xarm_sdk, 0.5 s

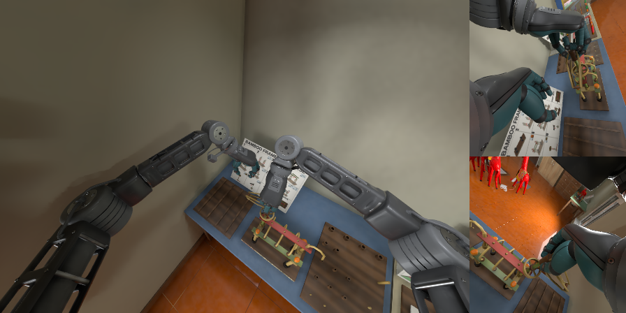R 473 -99 395, 4 1 -100, -93 36 -3, 11, tips 15 31 125, 24 56 126, 6 57 126, -10 42 58. L 596 0 402, 0 0 -100, 1 100 0, 34, tips 15 -22 124, 24 -72 126, 7 -72 125, -10 -40 66. Base. Camera 237 7 926, 64 6 -76, 9 -100 0
right.set_servo_cartesian([473.5, -98.6, 395.0, -178.0, 1.3, -110.8])
right.set_gripper_position(97)
right.move_thumb(15.0, 30.6, 124.9)
right.move_index(24.2, 55.9, 125.6)
right.move_middle(5.8, 57.2, 125.8)
right.move_ring(-9.9, 42.0, 57.6)
left.set_servo_cartesian([596.1, 0.4, 401.8, 179.9, 0.2, 179.4])
left.set_gripper_position(304)
left.move_thumb(15.1, -22.3, 124.1)
left.move_index(24.2, -71.7, 125.7)
left.move_middle(6.7, -71.7, 125.0)
left.move_ring(-9.6, -40.2, 65.8)
base.move(0.0, 0.0, 0.0)

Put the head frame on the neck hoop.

right.set_servo_cartesian([472.9, -99.1, 382.6, -178.1, 1.3, -110.8])
right.set_gripper_position(0)
right.move_thumb(14.7, 39.5, 122.8)
right.move_index(23.0, 51.4, 124.1)
right.move_middle(6.1, 52.9, 123.8)
right.move_ring(-9.9, 42.1, 57.5)
left.set_servo_cartesian([595.8, 0.3, 401.6, 179.9, 0.2, 179.4])
left.move_thumb(15.1, -21.9, 124.1)
left.move_index(24.2, -71.4, 125.4)
left.move_middle(6.7, -72.3, 125.0)
base.move(0.0, -0.1, 0.0)
